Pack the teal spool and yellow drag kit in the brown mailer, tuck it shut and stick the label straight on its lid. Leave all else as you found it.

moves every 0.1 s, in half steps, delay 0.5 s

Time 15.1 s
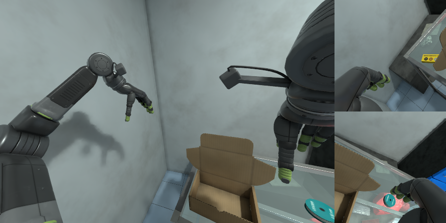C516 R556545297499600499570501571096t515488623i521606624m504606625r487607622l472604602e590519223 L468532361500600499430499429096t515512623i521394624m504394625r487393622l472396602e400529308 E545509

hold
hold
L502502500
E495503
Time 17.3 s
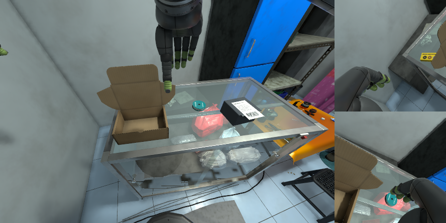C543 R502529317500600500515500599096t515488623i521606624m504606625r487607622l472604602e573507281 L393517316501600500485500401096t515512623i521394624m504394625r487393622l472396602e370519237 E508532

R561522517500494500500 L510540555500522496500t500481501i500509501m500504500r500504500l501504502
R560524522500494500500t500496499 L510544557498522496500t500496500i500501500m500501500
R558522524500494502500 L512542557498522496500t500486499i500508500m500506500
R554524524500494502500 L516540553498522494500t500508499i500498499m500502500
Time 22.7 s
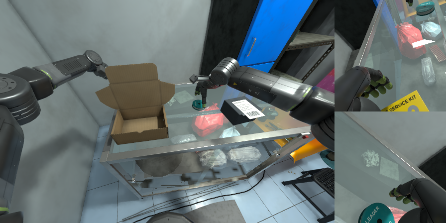C544 R541594370500600500486500599095t515491624i521600626m504602625r488603622l472602603e596549285 L442592377507598481419495442072t515497624i521410625m504410625r488409622l473407608e407538298 E508532

R500510498 L502510496
R502508498 L502508496
R502508498 L502510496
R502510498 L500510498
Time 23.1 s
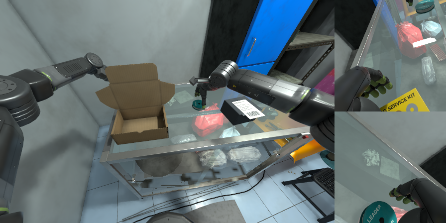C544 R541596370500600500486500599095t515491624i521600626m504602625r488603622l472602603e597550285 L442595377507598482419495442072t515497624i521410625m504410625r488409622l473407608e407539297 E508532

R500510498 L502510498
R500508498 L502510498500500498500
R500508498 L502510496
R502508500 L500510496
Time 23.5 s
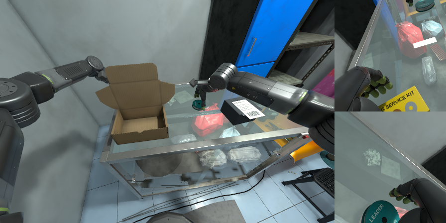C544 R541598370500600500486500599095t515491624i521600626m504602625r488603622l472602603e597551285 L442598377508598483419496442072t515497624i521410625m504410625r488409622l473407608e406541297 E508532

R502508500 L500510498502500500500
R502508498 L500510498
R502506498 L500506498
hold
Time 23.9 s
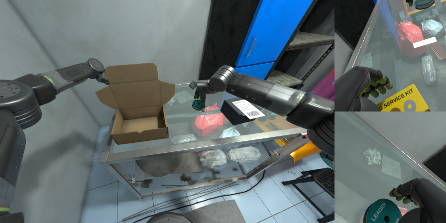C544 R541601370500600500486500599095t515491624i521600626m504602625r488603622l472602603e597552285 L442600377508598483419497442072t515497624i521410625m504410625r488409622l473407608e406542297 E508532

R502498498 L500500496
L500500496500498500500
hold
L502500498500500500500
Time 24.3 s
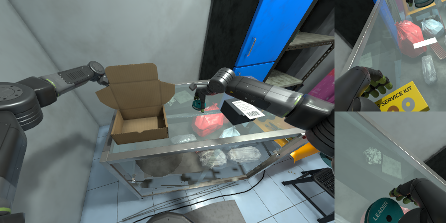C544 R541603371500600500486500599095t515491624i521600626m504602625r488603622l472602603e597553285 L442603377509598483419497442072t515497624i521410625m504410625r488409622l473407608e405543297 E508532

hold
hold
Rt500504501i500500499m500497500r500496500 Lt500496500i500505500m500504500r500504500l500503501
Rt500505501i500499500m500495500r500495500l500499501 Lt500495500i500506500m500505500r500505500l500504501
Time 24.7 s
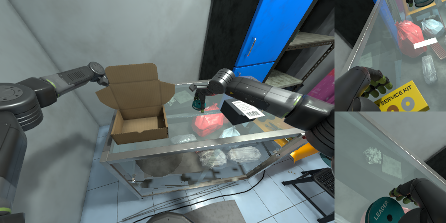C544 R541603371500600500486500599095t515491624i521600626m504602625r488603622l472602603e597553285 L441603377509598484419498442072t515497624i521410625m504410625r488409622l473407608e405543297 E508532

Rt500505500r500495500 L500500496i500506500r500505500l500504501
Ri500502499m500495500r500495500 Lt500496500i500506500m500505500r500505500l500506500
Rt500502499m500495500r500495500l500497501 Lt500496500i500506500m500505500r500505500l500505500
Rt500504500i500504498m500495500r500495500l500497502 Lt500496500i500505500r500505500l500505500
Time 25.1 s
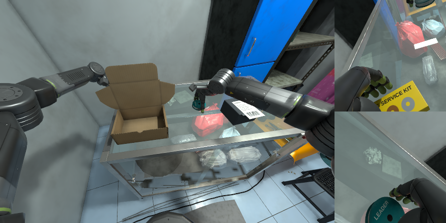C544 R541603371500600500486500599095t515491624i521600626m504602625r488603622l472602603e597553285 L442603378510598484419498442072t515497624i521410625m504410625r488409622l473407608e405544297 E508532

Rt500505500i500509498m500495500r500495500l500498501 Lt500496500i500505500m499505500r500505500l500505500
Rt500506500m500495500r500495500 Lt500496500i500505500r500505500l500505500
Rt500505500m500495500r500495500 Lt500496500i500505500m500504501r500505500l500505500
Rt500505500m500495500r500495500l500499501 Lt500496500i500501500m500504501r500505500l500505500
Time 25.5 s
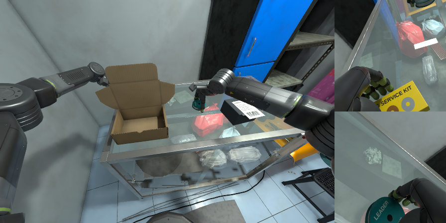C544 R541603371500600500486500599084t515497625i521595627m504597625r488597622l472601604e596553285 L441603378510598484419498442062t515492624i521417625m504414625r488415622l473413609e405544297 E508532

Rt500505500m500495500r500495500 Lt500501500i500499500m500504501r500505500l500505500
Rt500505500m500495500r500495500l500497501 Lm500505500r500501500l500505500
Rt499500500m500499500r500499500l500495502 Lm500505500r500499500l500505500
Rt500506500i500498500m500498499r500506500 Lm500505500r500499500l500505500
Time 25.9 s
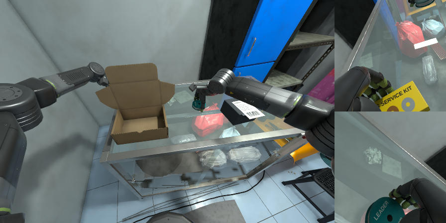C544 R541603371500600500486500599078t515502624i521600626m504590625r488590622l472598606e597553285 L441603377509598484419498442051t515487624i521423625m504419625r488422622l473420609e405544297 E508532

Rt500513499i500495501m500497499 Lm500505500l500499500
Rt501518499i500493502m500495499l500501500 Lm500505500l500499500
Rt501514499m500494499 Lt500497500i500501500m499500500
Rt501514499i500496501m500490499r500498500l500499500 Lt500489499i500504499m500501499r500501500
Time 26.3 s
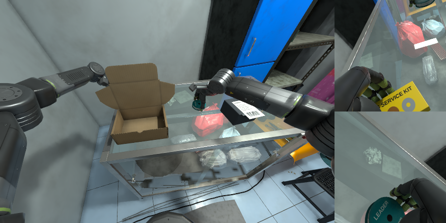C544 R541603371500600500486500599072t515507624i521602625m504585626r488584622l472595607e596553285 L441603378510598484419498442050t515488625i521423625m504422625r488426622l473427609e405544297 E508532

Rt500513499i500495501m500489499 Lt501483498i500507499m500502499r500502500
Lt501481497i500508499m500505499r500503499
Rm501489499
Lt500482498i500510499m500508499l500501500
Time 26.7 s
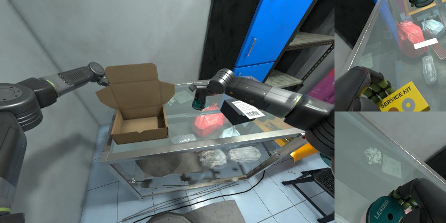C544 R541603371500600500486500599064t515512624i521596627m504587625r488589622l472590609e597553285 L441603377509598484419498442049t515489625i521423625m504427625r488425622l472428609e405544297 E508532

R500496498 L502490498
R500492498 L500478498
R500488498 L500462498
R500484496 L498448498
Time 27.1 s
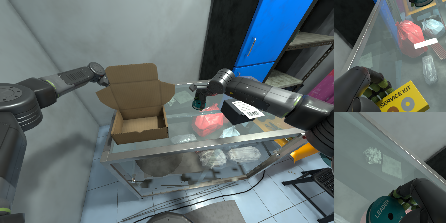C544 R541603371500600500486500599063t516513624i521595627m503586625r488588622l472589609e597553285 L441603377509598484419498442045t516485624i521425625m504426625r488426622l472428609e405544297 E508532

R500482496 L496440496
R502480496 L494442496
R502482498 L492448494
R502482498 L490458494
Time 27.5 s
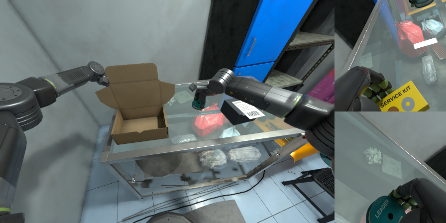C544 R541603371500600500486500599063t516513624i521595627m504586625r488587622l472589609e596553285 L441602377509598483419498442045t516485625i521425625m504426625r487427621l472429609e405543297 E508532

R502482498 L484464493
R500480498 L473468489
R500482498 L461472486
R500482498 L449474480
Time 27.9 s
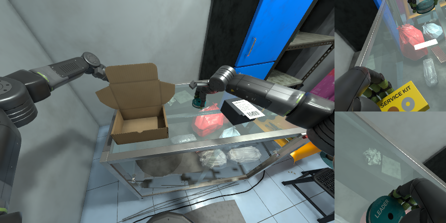C544 R541600370500600500486500599063t516513624i521595627m504586625r488587622l472589609e597552285 L440592377509598484419498442045t516485625i521425625m504427625r487427621l472429609e405539296 E508532

R502482498 L439478477e475488481
R500482498 L435478471
R502482498 L433480471
R502486496t498513499i499497500 L429480471
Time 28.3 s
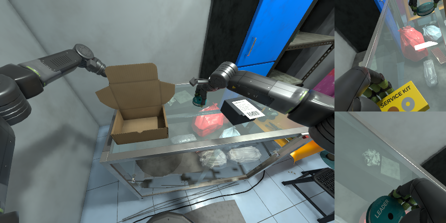C544 R541597370500600500486500599063t516513624i521595627m504586625r488587622l472589609e596550285 L437585376509598484419498441045t516485625i521425625m504427625r487427621l472429609e404536295 E508532

R502486498 L429480471
R500486498 L435482471t499482497i499509498m501507498r500501501l500501500
R500486498 L442484469
R500486498 L448486468
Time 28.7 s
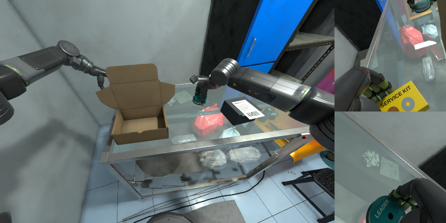C544 R541594371500600500486500599063t516513624i521595627m504586625r488587622l472589609e596549285 L425581372509598484419498442045t516485625i521425625m504427625r487427621l472429609e398533290 E508532

R502488496500498500500 L462488470r500502500
R502488496 L473488471
R502488494500498500500 L487490471500496500500
R502488494500498500500 L498490468500488500500
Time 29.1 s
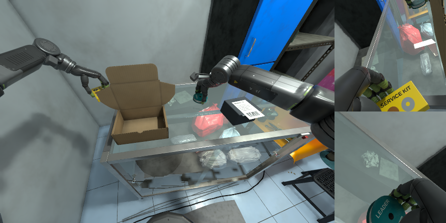C544 R541592371500600500486500599062t514513624i520594627m504586625r488587622l472589609e596548285 L412578366509598484419498442045t516485625i521425625m504427625r487427621l472429609e392533285 E508532

R502486492t501513499 L506490458500482500500
R502488492500498500500 L509490447500478500500
R500488492 L511492435500476500500
R500488492500498500500 L513494429500476500500
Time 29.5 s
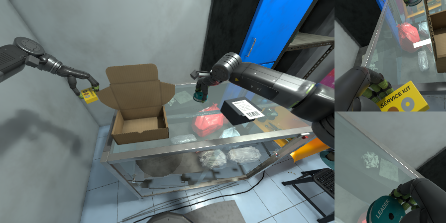C544 R541590371500600500485500599062t514513624i520594627m504586625r488587622l472589609e596547285 L403576360509598484419498442045t515486625i521426625m504427625r487427622l472429609e387533279 E508532

R500486492500496500500 L512494425500478500500
R502488490 L514494423500478500500
R500488490 L514494425500478500500
R500490490502498500500 L514492427498478500500
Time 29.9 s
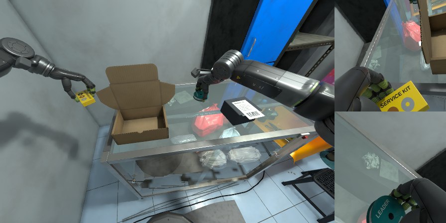C544 R541587370500600499484501599062t515513624i520594627m504586625r488587622l472589609e597546285 L404574352511598485426498433044t515486625i521426625m504427625r487427622l472429609e378533268 E508532

R498488490 L513492435498476500500
R500488490500498500500 L511492445500476500500
R499488488 L508494460500478500500
R499490488500496500500 L507496472498480500500
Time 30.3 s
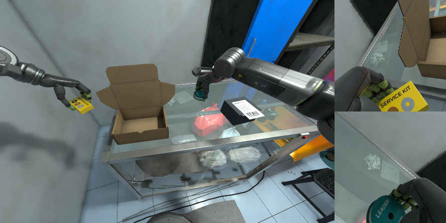C544 R541585369500600499482501598062t515513624i520594627m504586625r488587622l472589609e597545285 L407574339513598487437498422044t515486625i521426625m504427625r487427622l472429609e369540252 E508532

R499490486 L511498481498480500500
R499490486 L517500489500480500500
R499488486500498502500 L528500493500480500500
R497488484 L538498496500480500500r500503499
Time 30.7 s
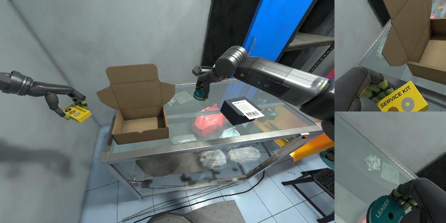C544 R540583367500600500481500598062t515513624i520594627m504586625r488587622l472589609e599544284 L410573325515598490453498412044t515486625i521426625m504427625r487427622l472429609e365555241 E508532

R497490484500498500500 L550498500500480500500
R497492484500498500500 L556500501500480500500
R497492484 L562500503500480500500
R497490482500498500500 L566500505500480500500
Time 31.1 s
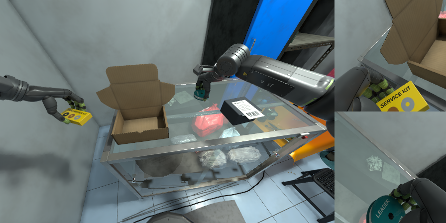C544 R540582365500600500479500598062t515513624i520594627m504586625r488587622l472589609e600544283 L412573323516598491464498407044t515486625i521426625m504427625r487427622l472429609e365557240 E508532

R497490480500496500500 L574500504500480500500
R499490480 L576500504502480500500e524434543
R499492480t499513499i500499500 L576500506502480500500
R497492480500498500500 L576500508500480500500
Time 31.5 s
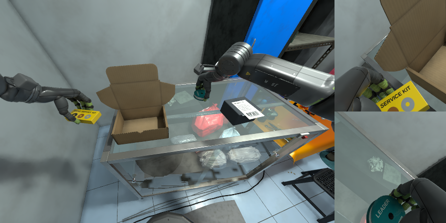C544 R539580362500600500478500597062t515513624i520594627m504586625r488587622l472589609e601543282 L421574323518598494478498403044t515486625i521426625m504427625r487428622l472429609e365553242 E508532

R497492480 L572500508500480500500
R497492480500498500500 L570500509500480498500
R497492480500498500500 L564502505500482498500
R495492480500496500500 L560500505502484500500
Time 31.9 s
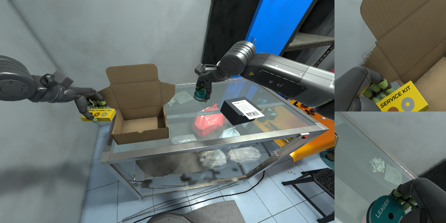C544 R539579359500600500476500597062t515513624i520594627m504586625r488587622l472589609e603543281 L435574326518598496492498400044t515486625i521426625m504427625r487428622l472429609e368541249 E508532

R495492480 L556508507502488500500e552462546
R497494478 L557514509
R497494478500498500500e508492492 L555526511
R495492478 L551534512
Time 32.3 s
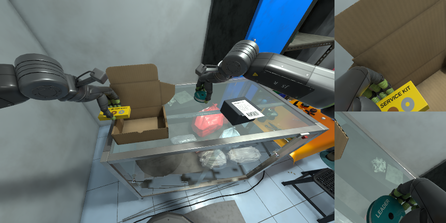C544 R538578355500600500475500597062t515513624i520594627m504587625r488587622l472589609e604542280 L449575329518598498505497400044t515486625i521426625m504427625r487428622l472429609e376526259 E508532

R495492478500498500500 L536540506
R495496476498498500500 L522544501
R495496476 L510546498
R493494476500496500500 L504548498
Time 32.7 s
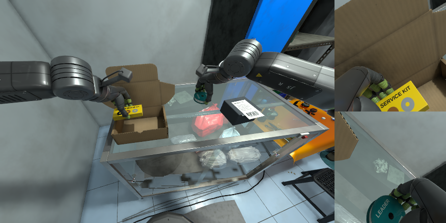C544 R537577352500600500473500596062t515513624i520594627m504587625r488587622l472589609e605541279 L460577331519598500514498401044t515486625i520426625m504427625r487428622l472429609e386518269 E508532

R493494478 L502546498
R495496480 L500544500e505524520
R497498484 L498536498
R497498488 L498526498
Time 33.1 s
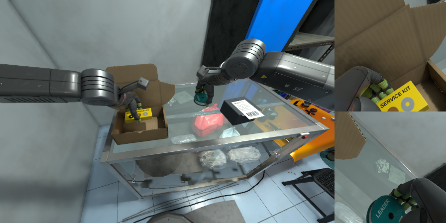C544 R536576347500600500472500596062t515513624i520594627m504587625r488587622l472589609e607540277 L468585334519598500514498401044t515486625i520426625m504427625r487428622l472429609e393516276 E508532

L500516498
R500498496500498500500
hold
hold
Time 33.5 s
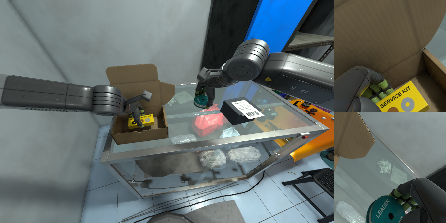C544 R536576343500600500470500595062t515513624i520594627m504587625r488587622l472589609e608540276 L469595334519598501514498401044t515486625i520426625m504427625r487428622l472429609e394519280 E508532

hold
hold
L500500496
L500502496
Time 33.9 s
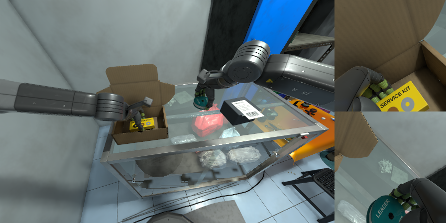C544 R535576342500600500470500595062t515513624i520594627m504587625r488587622l472589609e609540275 L468599334519598501514498401044t515486625i520426625m504427625r487428622l472429609e394522282 E508532

L500506496
L500506498t498481497i501509499m500507498r501501500l500501500
L502506498
L502504498
L502504496
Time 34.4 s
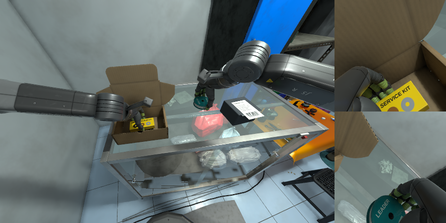C544 R535576342500600500469500595062t515513624i520594627m504587625r488587622l472589609e609540275 L468599334519598501514498401044t515486625i520426625m504427625r487428622l472429609e394522282 E508532

L500504496
L500504496
L500504498
hold
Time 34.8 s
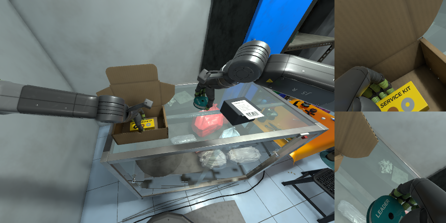C544 R535576342500600500469500595062t515513624i520594627m504587625r488587622l472589609e609540275 L468601334519598501514498401044t515486625i522426625m504427625r488427622l472429609e394523283 E508532

Lt500481497
hold
hold
Lt500488498i499506499m500505499
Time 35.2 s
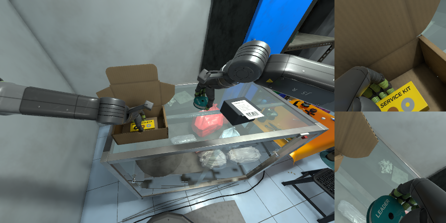C544 R535576342500600500469500595062t515513624i520594627m504587625r488587622l472589609e609540275 L469603333519598501514498401044t515486625i522426625m504427625r488427622l472429609e395523283 E508532

Lt500497500i500501500m500501500r500501500l500501500
Lt500501500i500499500m500499500r500499500l500499500
Lt500501500i501498500m500498500r500498500l500498500
Lt500501500i500498500m500498500r500497500l500497500
Lt500502500i500497500m500497500r500497500l500497500
Lt500505500i500493500m500492500r500491500l500491500
Li500493500m500492500r500490500l500487500
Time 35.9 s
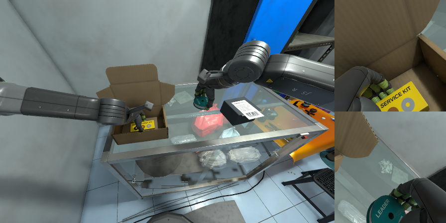C544 R535576342500600500469500595062t515513624i520594627m504587625r488587622l472589609e609540275 L469603333519598501514498401046t515487625i521425626m504426626r488427622l472429609e395523283 E508532

Lt500502500m500493500r500493500
Lt500499500
Lm500497500
hold
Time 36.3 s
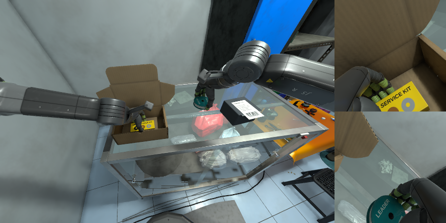C544 R535576342500600500469500595062t515513624i520594627m504587625r488587622l472589609e609540275 L469603333519598501514498401051t515489625i522422626m504423626r488424622l472426609e395523283 E508532

hold
hold
hold
Lm500500499
L500500498
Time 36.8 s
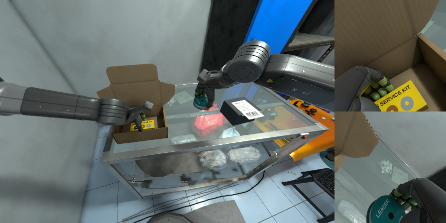C544 R535576342500600500469500595062t515513624i520594627m504587625r488587622l472589609e609540275 L469603334519598501514498401061t515491625i522416626m504415626r488415622l472413609e395523283 E508532

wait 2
R500496498 L500492498
R500494496500498500500 L500484498m500501501
R496494496500494500500 L500474498
R490496494500492500500 L500468498
R482498493500490500500 L502462496
R476500493500490500500 L502458494
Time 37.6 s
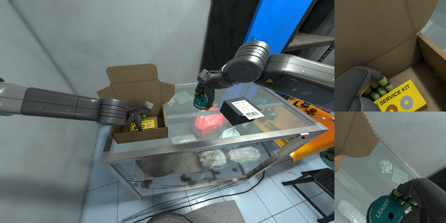C544 R535576342500600500469500595062t515513624i520594627m504587625r488587622l472589609e609540276 L468603333519598501514498401060t515491625i522416626m504415625r488415622l472413609e395523283 E508532

R470498491500490500500 L500456492
R465498490500490502500 L498454490
R461496488500488502500 L497454488
R459498486500488500500 L497454488e491490482
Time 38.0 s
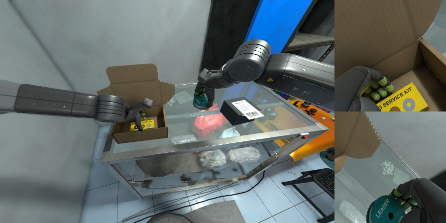C544 R534576342500600499466501594062t515513624i520594627m504587625r488587622l472589609e609540276 L468599333519598501514498401060t515491625i522416626m504416626r488415622l472413609e394522282 E508532

R459498488502488500500 L495456488
R461498488502490500500 L493458488
R463496490500490500500 L493462488
R468496492500490500500 L491468488
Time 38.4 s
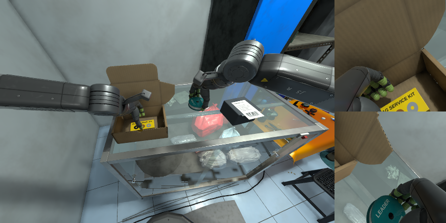C544 R528576340500600499459500591062t515513624i520594627m504587625r488587622l472589609e606540278 L468590332519598501514498401060t515491625i522416626m504416626r488415622l472413609e393517277 E508532

R470498493500490500500 L488474493500500496500
R470500493502490500500 L486478495500500490500
R468498492502490500500 L480482495501500486500
R466498492502490500500 L472484493501500486500
